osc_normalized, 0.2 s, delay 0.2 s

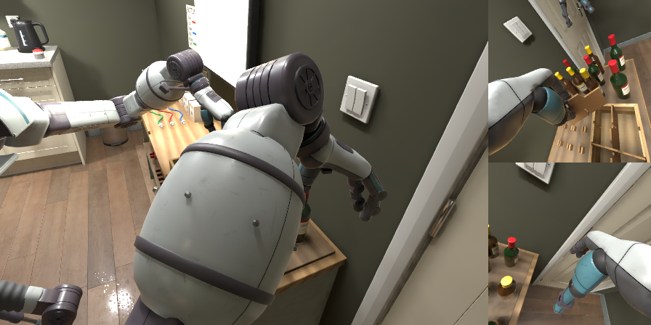R 852 -172 1069, 0 0 -100, 100 0 0, 119, tips 21 -13 152, 30 130 154, 6 130 155. L 706 249 986, 11 -2 -99, -75 66 -10, 0, tips 22 -47 153, 30 -68 154, 6 -67 155. Base. Camera 637 -504 1397, 16 83 -54, 99 -17 4

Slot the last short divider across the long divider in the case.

[0.000, 0.000, 0.000, 0.000, 0.000, 0.000, -1.00, 0.000, 0.000, 0.000, 0.000, 0.000, 0.000, 0.000, 0.000, 0.000, -0.070, -0.039, -0.011, 0.007, 0.005, -0.235, 1.00, -0.003, 0.008, -0.002, 0.000, 0.000, 0.000, 0.002, 0.007, -0.010, 0.000, 0.000, 0.000]
